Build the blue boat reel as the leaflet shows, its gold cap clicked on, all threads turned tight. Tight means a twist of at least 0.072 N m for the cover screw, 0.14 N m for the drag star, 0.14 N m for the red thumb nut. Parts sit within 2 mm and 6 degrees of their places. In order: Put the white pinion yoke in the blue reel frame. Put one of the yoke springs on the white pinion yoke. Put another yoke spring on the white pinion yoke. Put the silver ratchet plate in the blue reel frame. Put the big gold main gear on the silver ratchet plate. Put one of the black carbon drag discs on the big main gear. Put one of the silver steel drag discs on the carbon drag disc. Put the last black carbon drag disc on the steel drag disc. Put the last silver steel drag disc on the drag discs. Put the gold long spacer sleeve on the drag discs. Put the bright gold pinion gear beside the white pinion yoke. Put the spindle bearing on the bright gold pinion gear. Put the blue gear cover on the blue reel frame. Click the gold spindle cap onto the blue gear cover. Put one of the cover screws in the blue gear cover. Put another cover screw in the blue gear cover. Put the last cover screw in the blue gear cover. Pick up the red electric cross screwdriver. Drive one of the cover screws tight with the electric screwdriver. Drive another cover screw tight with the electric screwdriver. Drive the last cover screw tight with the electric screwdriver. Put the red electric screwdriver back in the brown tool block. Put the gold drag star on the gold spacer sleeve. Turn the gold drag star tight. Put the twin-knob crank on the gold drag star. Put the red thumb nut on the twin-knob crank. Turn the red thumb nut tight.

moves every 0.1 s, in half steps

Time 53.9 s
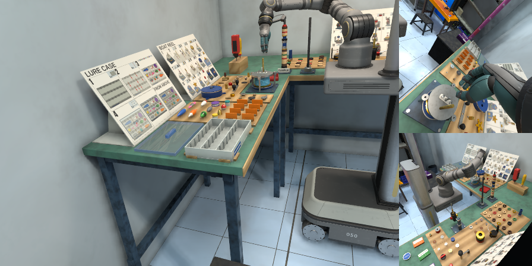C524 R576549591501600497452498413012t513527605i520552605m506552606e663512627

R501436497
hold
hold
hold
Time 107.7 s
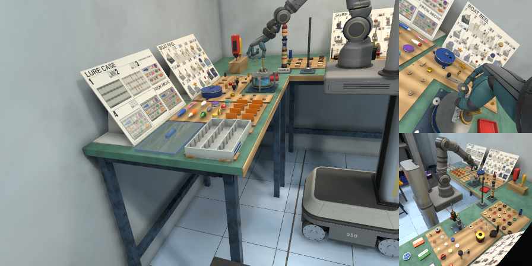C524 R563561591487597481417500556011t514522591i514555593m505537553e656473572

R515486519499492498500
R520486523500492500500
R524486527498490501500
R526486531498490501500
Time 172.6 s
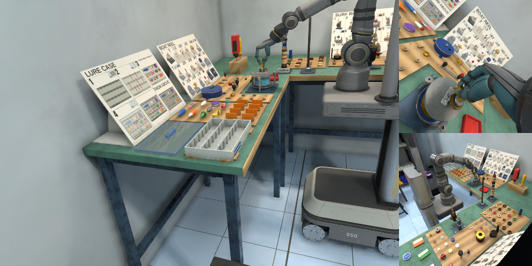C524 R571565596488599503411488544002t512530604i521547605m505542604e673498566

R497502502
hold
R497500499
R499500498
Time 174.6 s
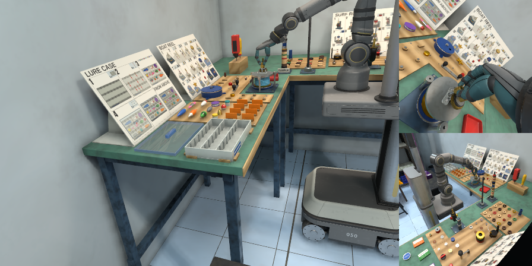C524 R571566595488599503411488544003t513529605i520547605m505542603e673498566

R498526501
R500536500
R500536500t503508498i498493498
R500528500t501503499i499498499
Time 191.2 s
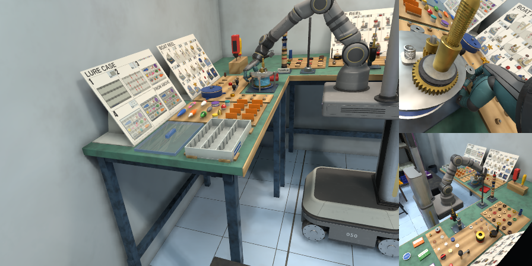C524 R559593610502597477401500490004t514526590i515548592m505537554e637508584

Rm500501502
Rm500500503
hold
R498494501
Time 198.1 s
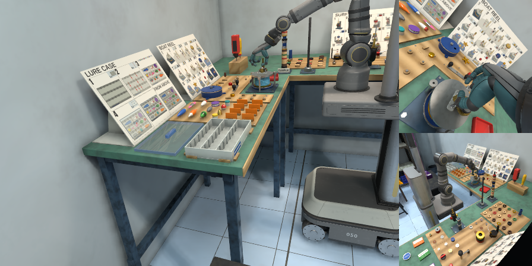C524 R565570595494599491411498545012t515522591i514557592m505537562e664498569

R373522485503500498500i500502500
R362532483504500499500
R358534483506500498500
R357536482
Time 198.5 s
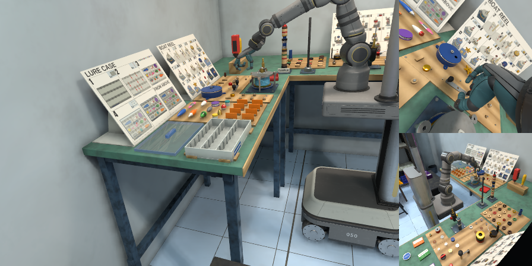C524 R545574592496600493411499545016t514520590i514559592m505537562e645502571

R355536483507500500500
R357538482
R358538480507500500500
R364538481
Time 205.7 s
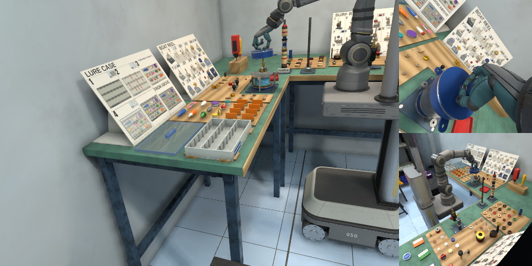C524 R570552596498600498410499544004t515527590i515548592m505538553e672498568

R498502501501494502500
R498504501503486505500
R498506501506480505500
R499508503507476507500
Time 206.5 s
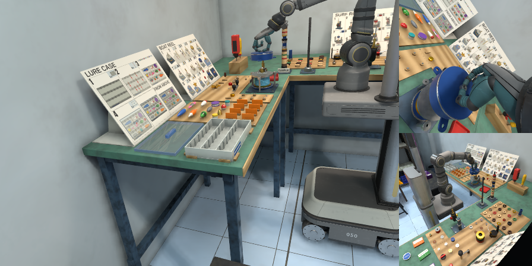C524 R570554595493600503404492527004t515526591i517548592m505538553e675498568

R501550502
R501558502
R501558502
R500552500
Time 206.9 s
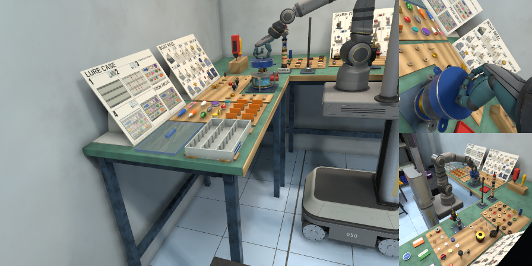C524 R570563595492600504404492525004t515526591i517548592m505538553e673498569

R500534500
hold
hold
hold
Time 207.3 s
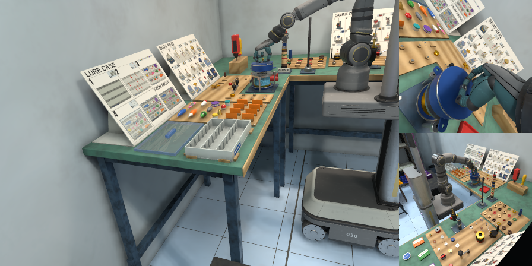C524 R570566595492600504404492526004t515526591i517548592m505538553e672497569

hold
R499500503500504500500
R499502506500506500500
R499504506
R498504504
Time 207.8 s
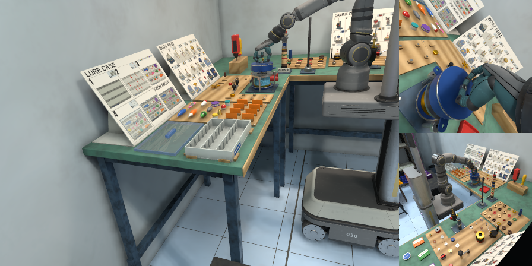C524 R570567596492600504404492528004t515526591i517548592m505538553e672497569

R498504501
R498504501
hold
R501502502
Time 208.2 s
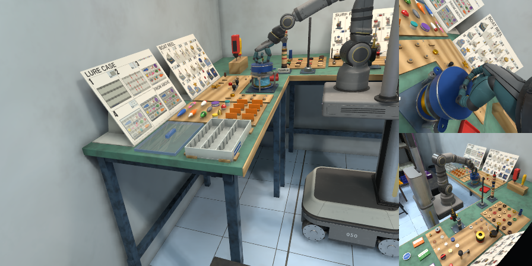C524 R570567596493600504404492528004t515526591i517548592m505538553e671497569

hold
R499502503
hold
R500502500
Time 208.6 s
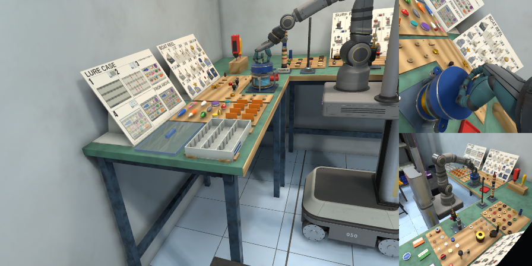C524 R570568596492600504404492528004t515526591i517548592m505538553e671497569

R500502500
R500502500
hold
R498502501
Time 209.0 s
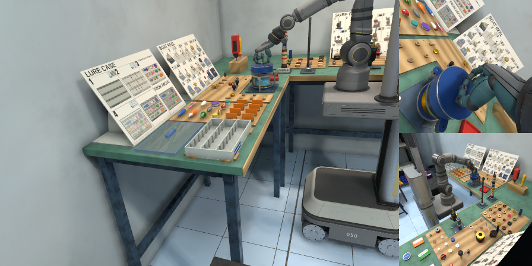C524 R570568596492600504404492528004t515526591i517548592m505538553e671497569

Rt502507497i500493495
hold
hold
hold
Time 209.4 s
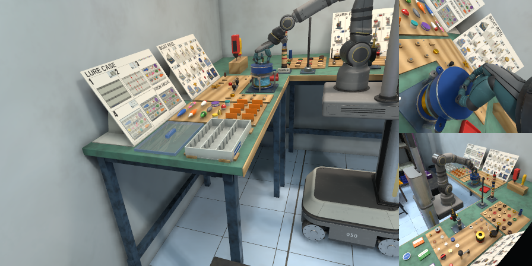C524 R570568596492600504404492528004t516526591i515548592m505538553e671497569

R501502502499498498500
R501504502500494500500
R501506502500490500500
R501508502500488500500
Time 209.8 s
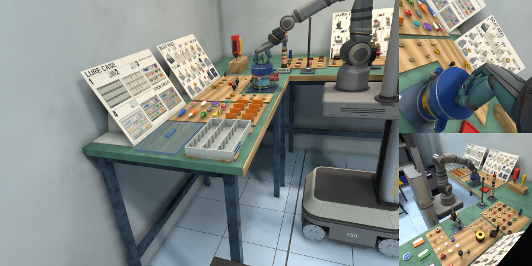C524 R570569596492600504404492525004t516526591i515548592m505538553e670497569

R501510502500488500500
hold
R500508500
R499508503
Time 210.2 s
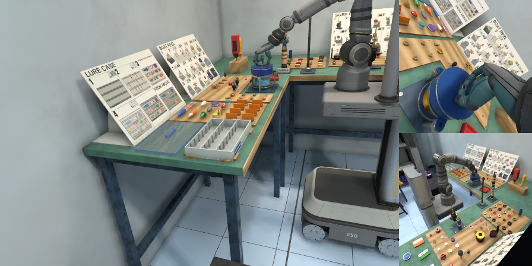C524 R570570595492600504402492521004t517526591i515547591m505538553e670497570

R499508503
R499508503
Rt499506498
hold
R498500501
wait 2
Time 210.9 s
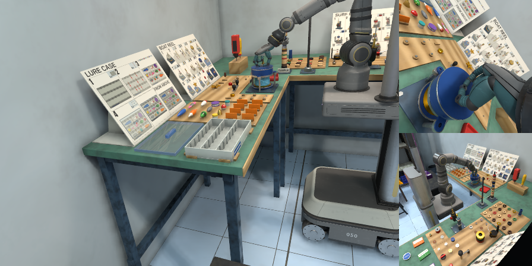C524 R570571596492600503403492521004t516526591i515547591m505538553e669497570

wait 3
R501498502
hold
R500496500500498500500
R500498500500492500500
R498500501500490500500
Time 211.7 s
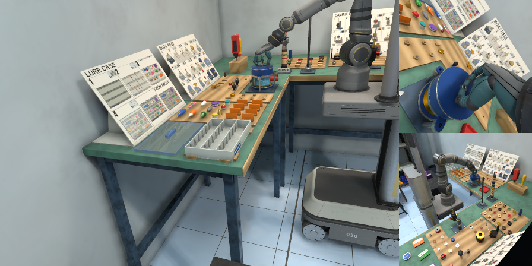C524 R570571595492600503402492519004t516526591i515547591m505538553e670497570

R498504501500490500500t500507498
R498506501
R500506500
R498500501500500500500
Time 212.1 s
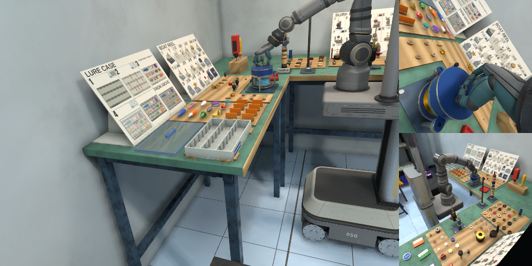C524 R570571595492600503402492515004t516526591i515548591m505538553e669497570

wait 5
Rt500506498
R500500500t500503499i501497498
Rt500499500i500501500
hold
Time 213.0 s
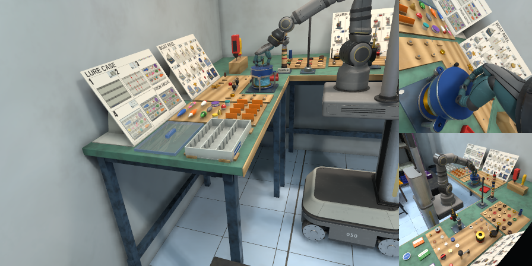C524 R570571595492600503402492516005t515526591i515549592m505538553e669497570

Rt500498500i500502500
Rt500497500i500502500
Rt500495501i499504499
Rt499495500i499506500m500499504
Rt499496500m500500505
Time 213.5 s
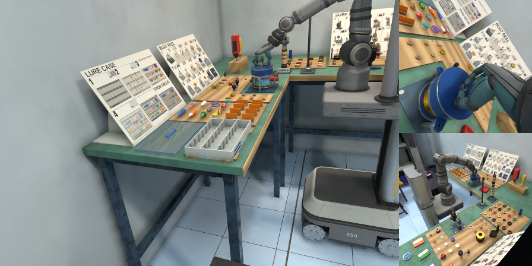C524 R569571595492600503402492516011t515522591i515553591m505538553e669497570

Rm500500505
Rt499498500m500500505
Rt499499500m500499504
Rm500499504
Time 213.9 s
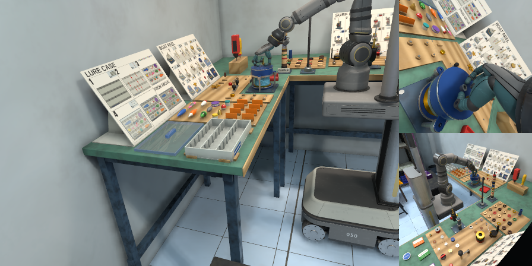C524 R570571595492600503402492516014t514520590i514556592m505537560e669497570

hold
Rt499500500
Rt500501501
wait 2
R491484497t500501500
R479464490499502498500
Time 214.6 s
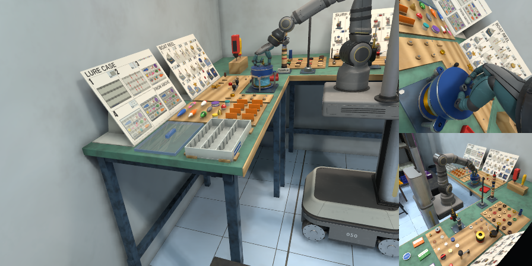C524 R569571595492600503402492516013t514521591i514556592m505536562e669497570

R452460472496508498500t500501500
R422472454496516498500t501502500
R399502438495520496500
R389530430495524496500
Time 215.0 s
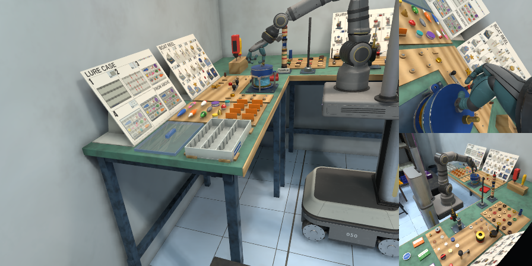C524 R560566590494600502403494522012t514522591i514556592m505536562e663498569

R388554431495524496500
R392568433495524496500
R394578437496524498500
R399582438494524499500
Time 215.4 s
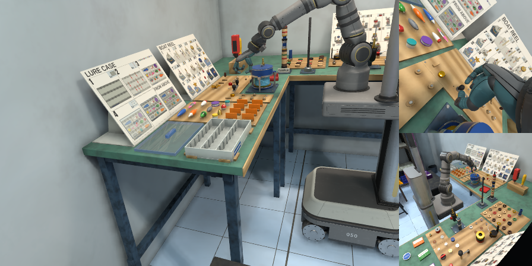C524 R543575579497600500406498535011t515523591i514556592m505536562e644502566

R413580448496520501500
R431572460496516501500
R456554474
hold
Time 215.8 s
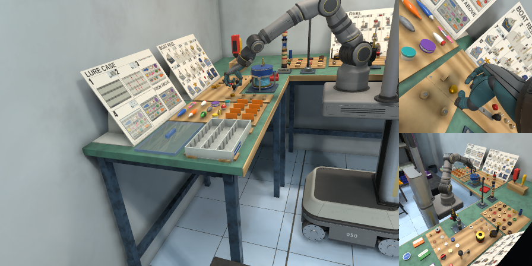C524 R531587572498600498410499543011t515523591i514556592m505536562e630510561

R491514497
hold
hold
hold
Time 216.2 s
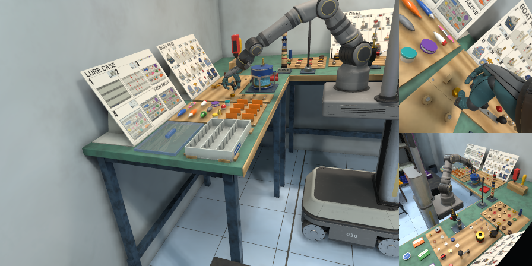C524 R530589572497600498410499544011t515523591i514556592m505536562e629512560

hold
hold
hold
R502498503
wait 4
Rt500499502i500502503m500500502
Rt500493508i500510510m499502513
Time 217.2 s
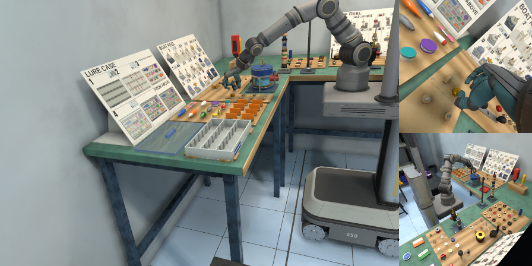C524 R530589572498600498410499544011t515523591i514556592m505536562e629511561

Rt500480513i501523513m499513531
Rt500473511i504528509m499540539
Rt500474505i504522503m501550530
Rt498484500i504509500m501537513
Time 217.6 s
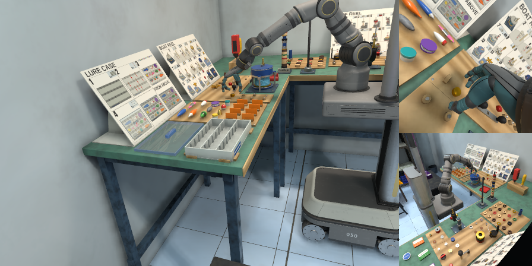C524 R530589572498600498410499544066t515498604i517585605m504567603e629511561

Ri503504500m501521502
Rt498496500i502502500m500509500
Rm500506500
Rt500504501i500496501m500498500
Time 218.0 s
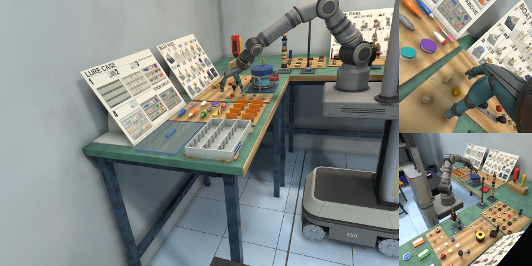C524 R530589572498600498410499544081t512490603i520589604m505589605e629511561

R499502503t500512501i500490501m500491500
R499506503t500516501i500488500m500488500
R501510504t500513500m500488500
R501512504500502500500t500512500i500492499m500488500
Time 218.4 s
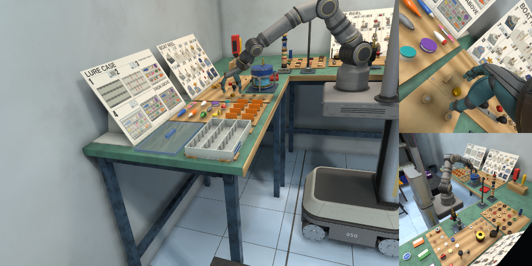C524 R530589572498600498410499544061t513504605i520576605m505578605e629512561

R501514504t500512500i500489500m500488500
R499514503t500507500i500488500m500488500
R499514503t500505500i500495500m500495500
R499512503t500503500i500495500m500496500
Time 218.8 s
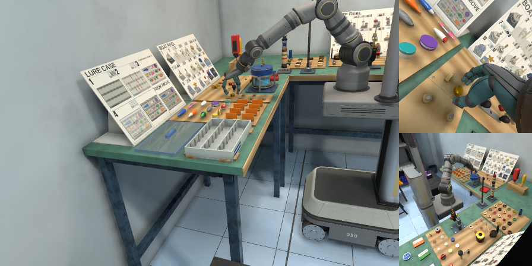C524 R530592572498600498411499545039t513513604i520565605m505565605e628512560

R499510503t500504500i500499500
Rt500499500
R501504502t500502500i500499500m500498500
Rt500500499m500499500
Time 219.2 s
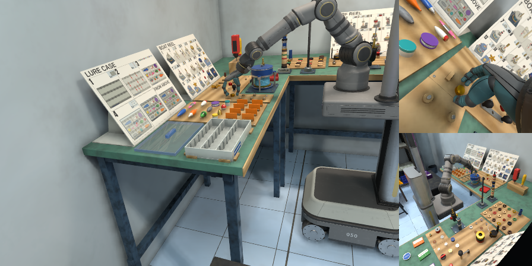C524 R530593573498600498411499545036t513515605i520564605m505563605e627513560

Rt500504500i500496500m500495500
Rt500504500i500495500m500495500
Rm500495500
Rt500504500i500495500m500495500
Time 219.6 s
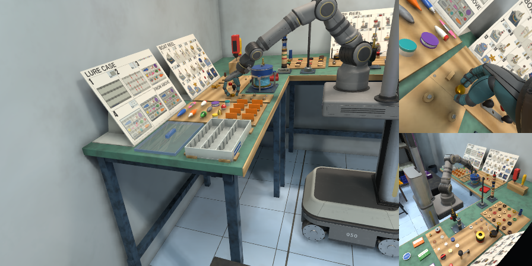C524 R530593573498600498411499545027t513519604i520559605m505558605e627513560

Rt500504500i500496500m500495500
Rt500504500i500496500m500495500
Rt500504500i500495500m500494500
Rt500504500i500495500m500494500
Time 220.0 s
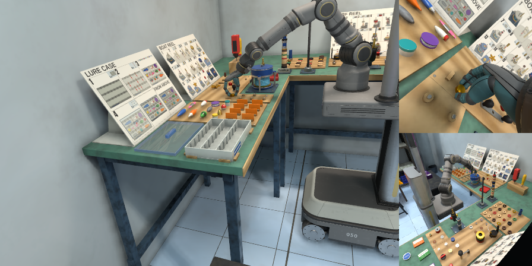C524 R530593573498600498411499545018t513523604i520554605m505553606e627513560

Rt500499500i500495500m500499499
Rt500502500i500499500m500498499
Rt500508498i500498499m500495498
Rt501515496i499496498m500493497
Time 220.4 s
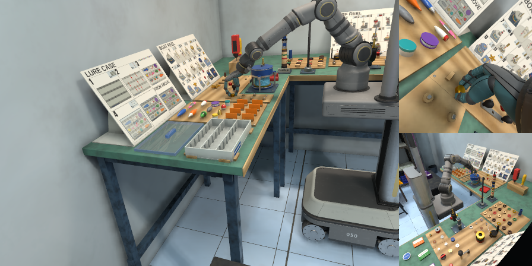C524 R530593573497600498411499545016t513523605i520552606m505552606e627513560

Rt501516495i499494498m500491496
hold
Ri499493498m499490496
Rm499490496
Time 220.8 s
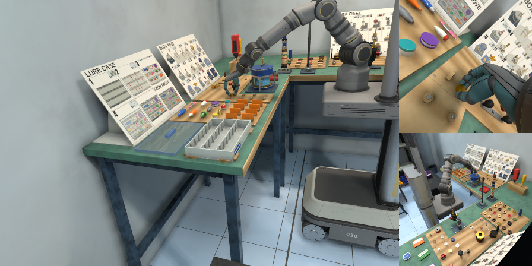C524 R530593573497600498411499545013t513526604i520552605m506552606e627513560

hold
hold
R506476505
R517450510
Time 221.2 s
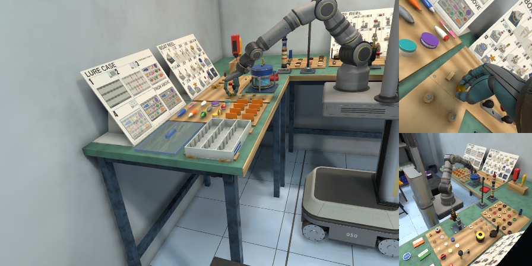C524 R530593573498600498411499545013t513526604i520552605m505552606e627513560

R536424521
R557410531501500502500
R571404541
R579402545
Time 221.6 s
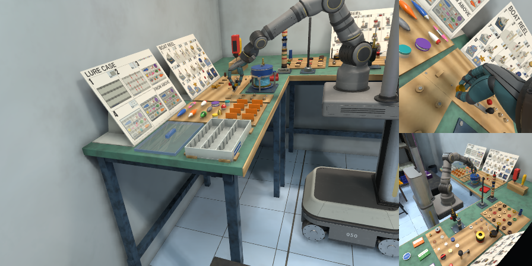C524 R537580576497600498411498545013t513526604i520551605m505551606e637506563

R583404547501498502500
R589408548
R595418551
R602430557501500502500
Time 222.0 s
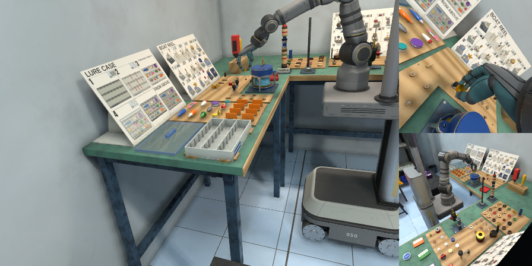C524 R550566583495600499410496544013t513525604i520551605m505551606e653499567

R605454559
R604480560
R586506548500500500500
R561522536
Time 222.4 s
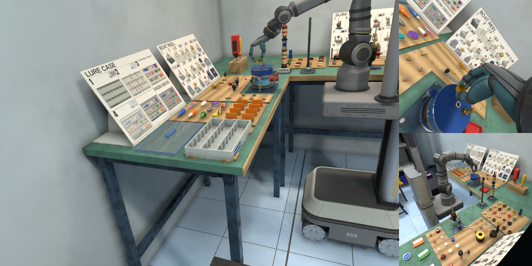C524 R566561592494600499410495544013t513526604i520551605m505551606e669497570

R535522520
R515514511
hold
hold
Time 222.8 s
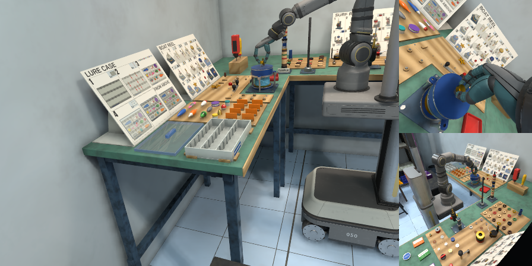C524 R570564594494600499410495544013t513526604i520551605m505551606e673498570

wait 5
R498500501
hold
hold
R498502501
R498504504
R499506506
